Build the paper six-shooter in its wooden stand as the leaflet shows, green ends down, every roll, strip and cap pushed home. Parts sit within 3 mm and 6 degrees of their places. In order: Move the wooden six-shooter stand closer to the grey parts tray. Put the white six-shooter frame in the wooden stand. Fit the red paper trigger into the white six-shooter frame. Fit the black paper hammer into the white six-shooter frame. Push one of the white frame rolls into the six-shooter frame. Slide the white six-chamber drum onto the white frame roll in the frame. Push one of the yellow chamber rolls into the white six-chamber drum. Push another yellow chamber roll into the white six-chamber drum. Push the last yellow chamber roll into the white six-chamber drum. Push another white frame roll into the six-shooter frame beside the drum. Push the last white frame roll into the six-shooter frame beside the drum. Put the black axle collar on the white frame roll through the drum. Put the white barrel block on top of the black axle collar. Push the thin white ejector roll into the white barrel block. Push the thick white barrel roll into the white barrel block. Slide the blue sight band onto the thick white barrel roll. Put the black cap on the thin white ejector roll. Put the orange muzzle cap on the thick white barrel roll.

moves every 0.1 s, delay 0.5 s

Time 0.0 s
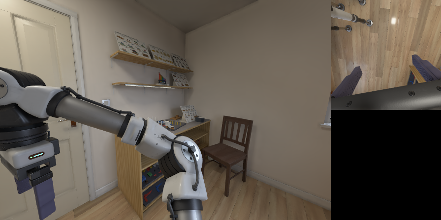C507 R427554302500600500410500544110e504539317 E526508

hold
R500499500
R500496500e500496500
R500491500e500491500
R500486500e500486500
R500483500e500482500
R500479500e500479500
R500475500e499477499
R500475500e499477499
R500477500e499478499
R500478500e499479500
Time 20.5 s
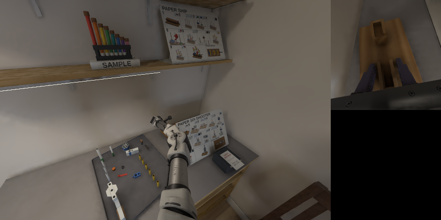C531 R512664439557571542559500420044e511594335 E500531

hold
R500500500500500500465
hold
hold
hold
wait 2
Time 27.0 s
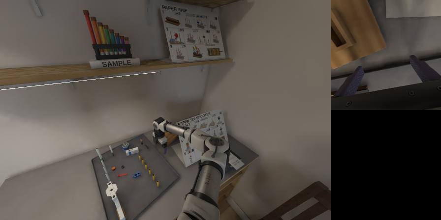C531 R487666389500600500562500422100e545589322 E500531

R499506499
R499505499
R499505499
R499505500
R499506500
R498505499
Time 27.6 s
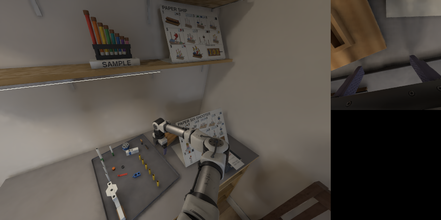C531 R486667389500600500562500422100e544590322 E500531

R497503497
R496502496
R495501496
R494501496
R495501496
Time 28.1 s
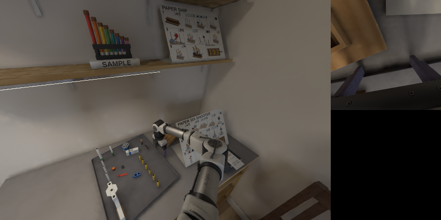C531 R486670388500600500562500422100e544591322 E500531

R496501497
hold
hold
hold
R496500497
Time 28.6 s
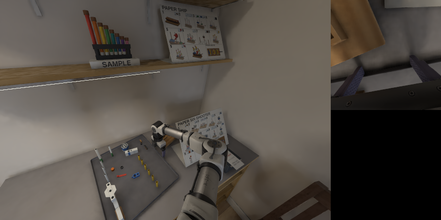C531 R484671387500600500562500422100e544592322 E500531

R492500494
R488500491
R486500489
R485501488e498498501
R485501488e496499502
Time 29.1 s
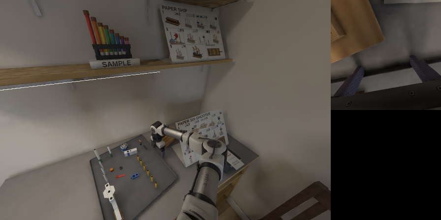C531 R483671386500600500562500422100e544592323 E500531

R485500488e495499503
R485500489e497498502
R485500489
R485500488
R486500489
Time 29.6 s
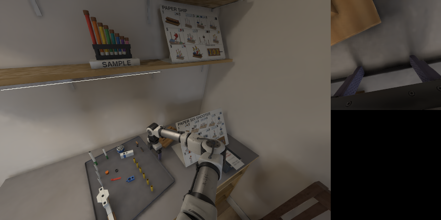C531 R477672381500600500562500422100e543592323 E500531

R488499490
R490499492
R493500494
R496500497
hold
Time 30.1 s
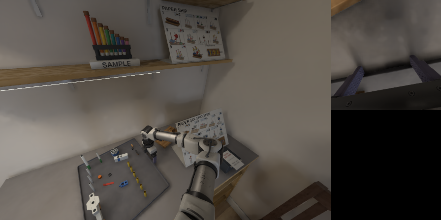C531 R469672375500600500562500422100e540592325 E500531

hold
hold
hold
hold
hold
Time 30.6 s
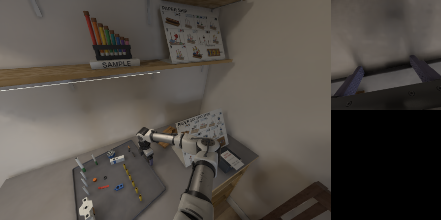C531 R464672371500600500562500422100e539593325 E500531

hold
hold
hold
R500499500
R502492501
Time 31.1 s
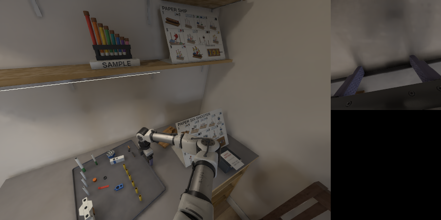C531 R464672371500600500562500422100e539593325 E500531

R505483504501500500500
R510472509502500498500
R515464517505499494500e500472502
R521467530511496487500e493464505
R527474542517494480460
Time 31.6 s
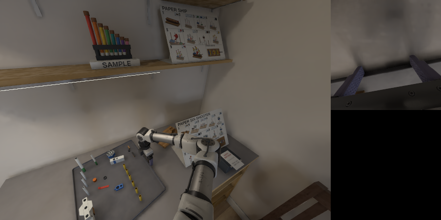C531 R464672371500600500562500422100e539593325 E500531

R530478549521493477460
R530479551523493476460
R527483548522494478500e481482507
R522490542520494482500e484490506
R518505532514496488469e489502505
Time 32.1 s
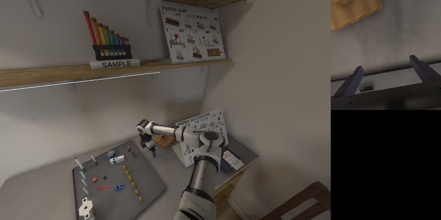C531 R471657379510599509564501423100e539581326 E500531

R515519521507498493500e493511504
R512523515503499497500
R510518511
R506510506
hold
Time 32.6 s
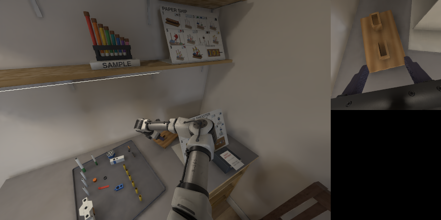C531 R485648404543577547573500432070e530571330 E500531

hold
hold
hold
hold
R504506505500500500490
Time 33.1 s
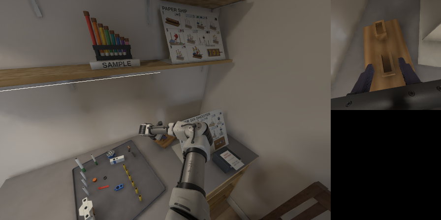C531 R491657412547571552574500433054e528576331 E500531

R508512509
R509514510
R508513509
R507512508
R506510507
R503506504
hold
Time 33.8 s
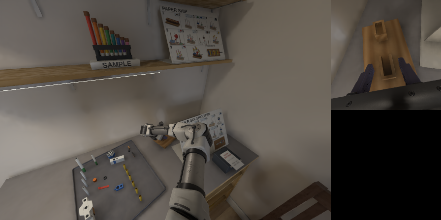C531 R493659414547571552574500433054e528578331 E500531

hold
R500500500500500500460
R500500500500500500460
R500500500500500500460
hold
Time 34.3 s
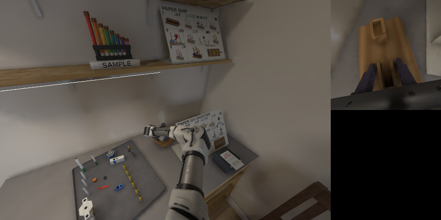C531 R497665418547571552574500433044e527583331 E500531

hold
R500500500500500500467
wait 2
R497498496500498500500
R494497491500495500500
R489495484500492500500
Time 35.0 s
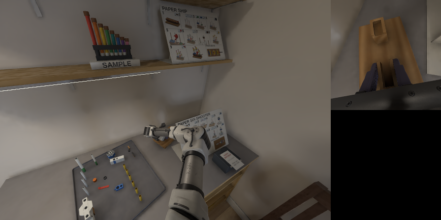C531 R497665418547571552575500433033e528583331 E500531

R485494480500489500500e511486495
R483494478500487500500
R485493479501487500500
R486494478501486500500
R486495477501485500500
R487496476501484499500
R489496477501483500500
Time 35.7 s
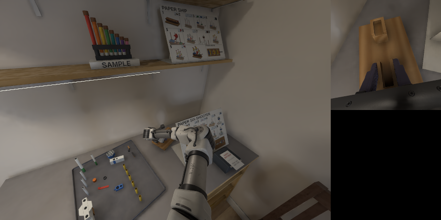C531 R494664414542571556580500440032e531579329 E500531

R493497476500482501500
R495494476500482500500
R498494477500482500500e518486485
R499496478500482500500e518487484
R503497478501483500500e520490482
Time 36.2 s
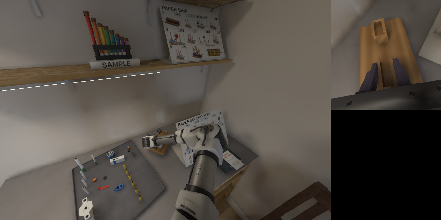C531 R486663401525571566594500465032e539574325 E500531

R503497477501483500500e520491481
R505498476500482500500e520491479
R507501473499482500500e520490477
R509501472498482500500
R510501473499483500500
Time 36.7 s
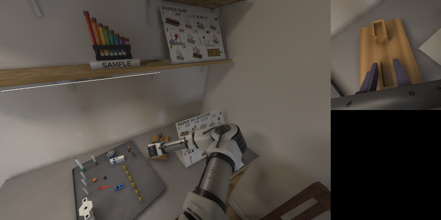C531 R484663389502571570600500497032e550568317 E500531

R512504474499484500500
R513502473499485501500
R514502473498487500500
R515503475499489499500
R511503481498490499500
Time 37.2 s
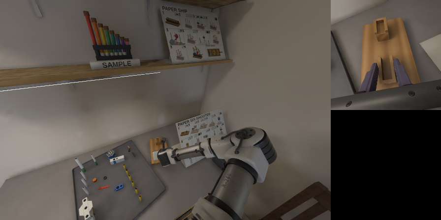C531 R487662377481570568596500527033e561563306 E500531

R508506488499494499500
R503506493499497500500
R500509496
R501507500499499500500
R500499500500500500500
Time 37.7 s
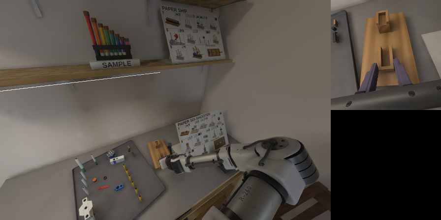C531 R492662366466570563588500547034e570561293 E500531

hold
hold
hold
hold
R502487498
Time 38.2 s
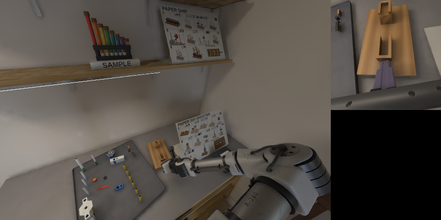C531 R494665362461571559583500555000e572562290 E500531

R503472495
R500463492499500499500
R493463490498500499534e488460489
R479474487496499498500e486471500
R466486484494499496500e481481515
R456493480492499494500e475487527
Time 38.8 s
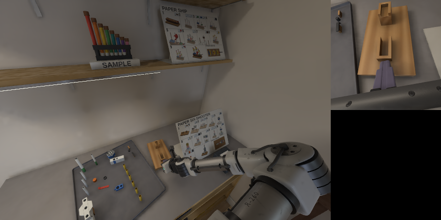C531 R495662361461571559584500554000e572559289 E500531

R451496477491499494500e473493532
R451498475490499494500e474501534
R452499473490499493500e476511536
R453499471490498493500e477521537
R453498469490498493500e476529539
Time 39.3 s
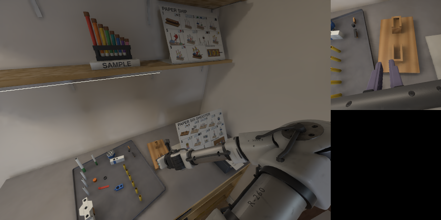C531 R487647355464575555583500555022e564541288 E500531

R455496466490499493500e473534539
R457495463490499493500e468537539
R460495462490499493500e458524535
R461496461490499493500e448508530
R463496458491499493500e443500524
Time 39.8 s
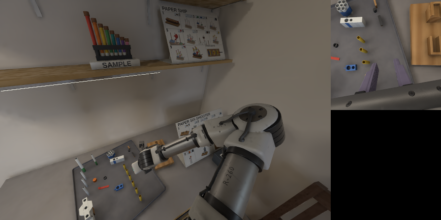C531 R460645341473588540582500557034e551544307 E500531

R464496456491499493500e442500520
R465497456490498493500e440502515
R465497457490498493500
R469497460492499494500
R476498465493500495500
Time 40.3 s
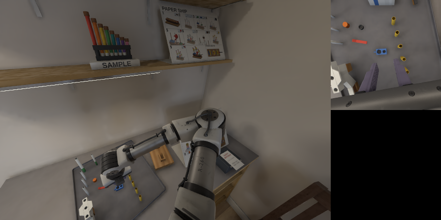C531 R437643321484596522581500559034e530558326 E500531

R485503476495500497500
R492507487497499499500e484504500
R497506495
R500502499500500500500
hold
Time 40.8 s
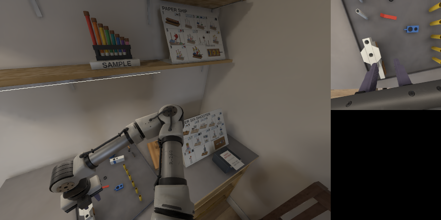C531 R419641298497600505579499561034e499559334 E500531

R500500500
R500501500
R502508500
R504515501500499500500
R504519501
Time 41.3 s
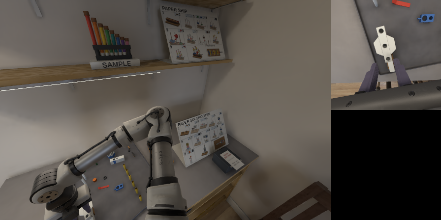C531 R414643291500600500579500561034e490561335 E500531

R502519501
R501517500
R500514500
R500508500
hold
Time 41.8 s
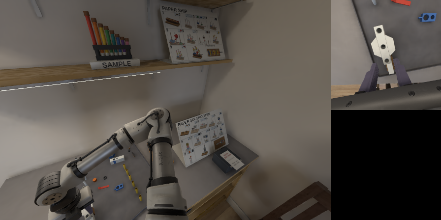C531 R415647291500600500578500562034e490563335 E500531

hold
R500500500500500500466
hold
hold
hold
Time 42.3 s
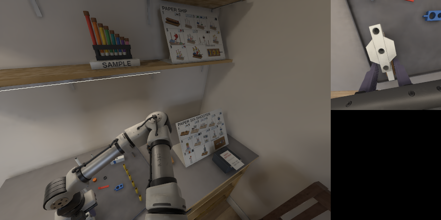C531 R416654291500600500578500562034e489568336 E500531

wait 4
R501492500e502492499
R502482501e505487498
R504472505e513485498
R509468511500501499500e520482497
R516476522499502500500e532485496
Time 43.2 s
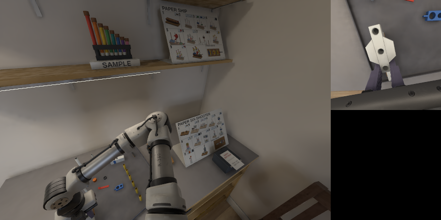C531 R416654291500600500578500562017e489568336 E500531

R523486533500503500500
R529494541500504500500
R532498544500504500500
R533500544500504500500e546499489
R533500543500504499500e541496487
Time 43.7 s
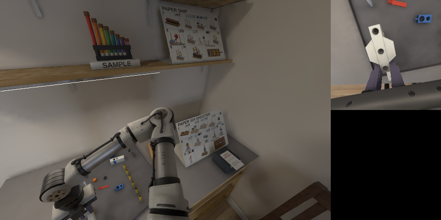C531 R418644294500600500579500562017e495562335 E500531

R533500543500504499500e538501487
R533500543501504500500e535502486
R531499543501504500500e530502487
R531499543500504500500e524503488
R531499543500504500500e523502488
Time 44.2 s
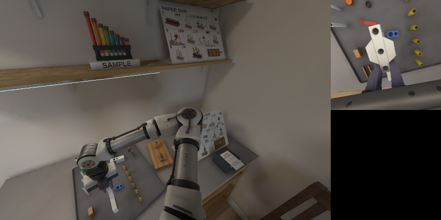C531 R433640315499600499583501556017e520560331 E500531

R533500543501504500500e519503489
R533500542501504500500e517503490
R532499542500504500500e514505492
R531498543500504499500e509504495
R531497543501504499500e505502497
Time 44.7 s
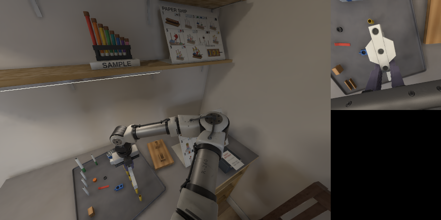C531 R451640338500600499587501550017e538561324 E500531

R531497542501504500500e505503497
R531498539500504500500e504504498
R527500534500503500500
R521503528501503500500
R512509517
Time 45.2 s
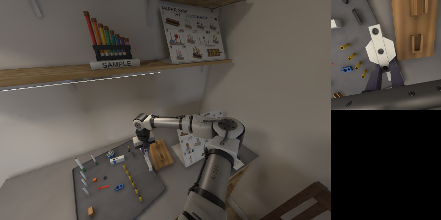C531 R468639361500600499590501543017e546563319 E500531

R505512507
R501509502
R500503501
hold
hold
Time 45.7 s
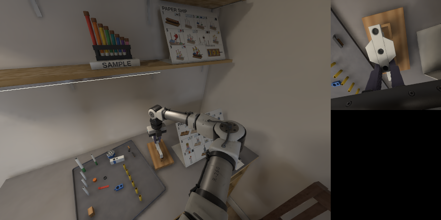C531 R484639381499600500593501537017e548566319 E500531

R499501500
R499503500
R500504500
R500505500
R500506500
R500506500
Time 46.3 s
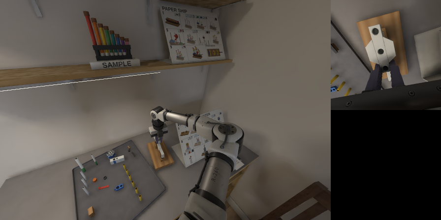C531 R485642383500600500593500537017e548568319 E500531

R500505500e498498501
R500505500e498498501
R500505500e499501501
R501505500e500504501
R501505500
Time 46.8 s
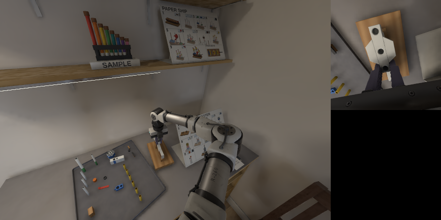C531 R485645383500600500593500537017e548570320 E500531

R500505500
R500504500
hold
hold
hold
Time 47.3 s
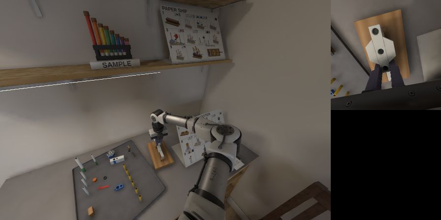C531 R485648383500600500593500537017e547570320 E500531

R500500500500500500514
R500500500500500500505
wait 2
R501494500
R501484500
R498479498500502500500
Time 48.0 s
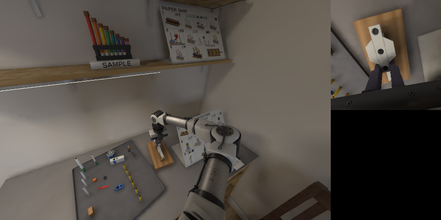C531 R485649383500600500593500537017e547571320 E500531

R492483495500504500500
R484492488500509500503e495491502
R474499481500516500500e492492504
R466505474500521500500e489493506
R460508471500524500500e485496509
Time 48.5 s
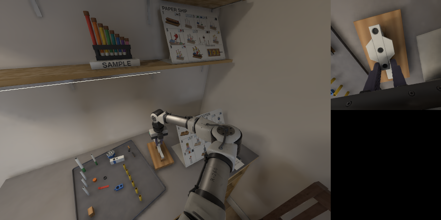C531 R485646383500600500593500537022e548570319 E500531

R457508469499525500500e481496511
R458508469499526500500e480496511
R458507469500526500500e477497512
R457507469500526500500e473498513
R456508469500526500500e470498513
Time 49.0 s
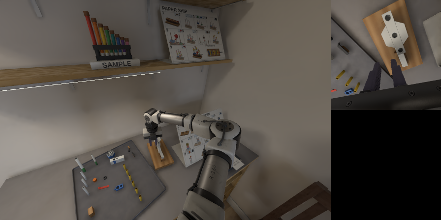C531 R474642375500600501599500515022e545566321 E500531

R457507469500527500500e467501513
R457506468500527500500e466500512
R458507468500526501500e463501511
R458507468500526501500e462500509
R457507469499526500500e459502508
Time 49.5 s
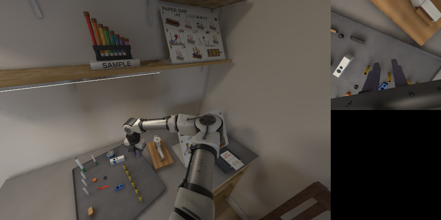C531 R451647358500600500594500467025e532564327 E500531

R456506470500526500500
R458507472500526500500
R464511475500523500500
R472517481500518501500e469510502
R481521487500512501500e478510501
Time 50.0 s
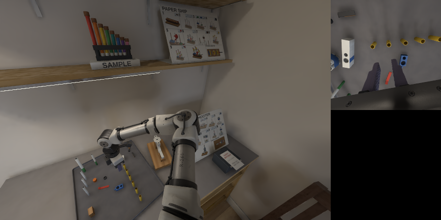C531 R428650341500600501567500426025e513564334 E500531

R491521493e488512501
R498516497500502500500e496510501
Re498502500
R500501499
hold
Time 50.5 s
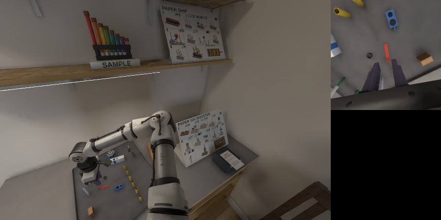C531 R407656327501600500530500405025e492568336 E500531

R500500500
R500505501
R500515503
R500520503
R499520502
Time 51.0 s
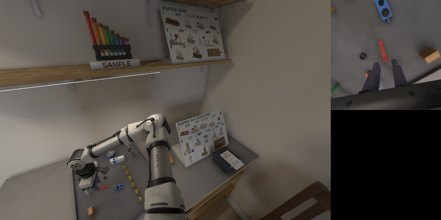C531 R405663325500600500525500403025e488571336 E500531

R499515500
hold
R500501500
R500500500500500500474
hold
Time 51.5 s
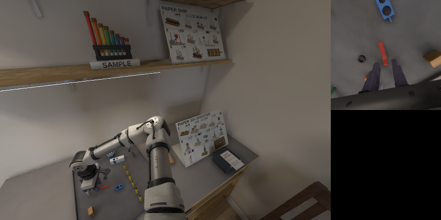C531 R405668326500600500525500403025e487574337 E500531

hold
hold
hold
hold
hold
hold
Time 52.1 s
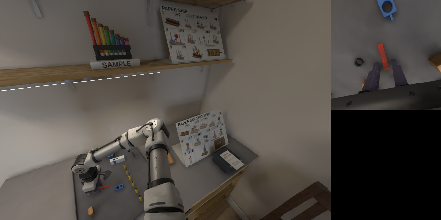C531 R405672326500600500525500403025e486577337 E500531

R502488501500499500500e504490500
R504475502500498500500e507481499
R512471506500494500500
R522475510500488500500
R534482518500481500500
R544491523500476500500e544491497
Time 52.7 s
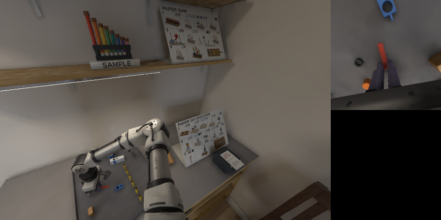C531 R405671326500600500525500403009e486577337 E500531

R547495524499473500500e546491494
R547495524500473500500e544494492
R547495524500473499500e544496490
R548495524500472499500e544494487
R548497523500472500500e542496485
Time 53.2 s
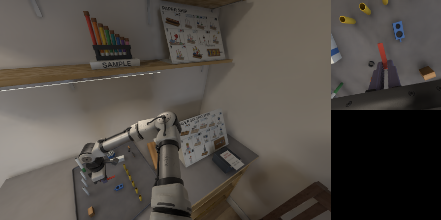C531 R417659332500600501546501411009e498568336 E500531

R548498523500473500500e541496483
R549497523500473500500e538498482
R549496523500472499500e536498481
R549496524500472499500e532499481
R549496525500472500500e529500481
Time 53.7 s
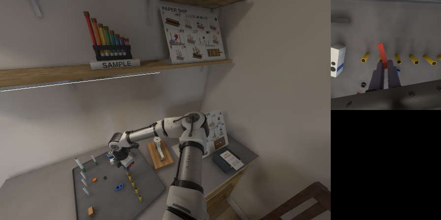C531 R442656345500600500584500446009e523565331 E500531

R549495524500472500500e527501481
R546495522500474500500e524502482
R538497519500478500500e518502486
R529498516500482500500
R515499516500489499500
